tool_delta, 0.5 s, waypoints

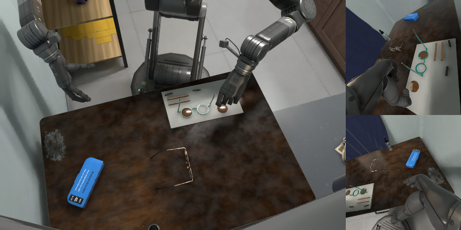R -280 834 542, 72 68 17, -12 36 -93, 96, tips 15 -12 123, 21 106 124, 4 106 125, -13 107 122, -28 104 102. L 206 931 538, 0 100 1, 56 -1 83, 30, tips 16 -16 107, 16 -78 108, 6 -44 74, -10 -40 66, -22 -39 60. Base. Camera 1019, 1 89 45, 100 -1 0

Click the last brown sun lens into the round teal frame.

R500500500500500500500t500500500 L492506560500500509501t500500500i500499500m500500501r500500500l500500500 B500500500
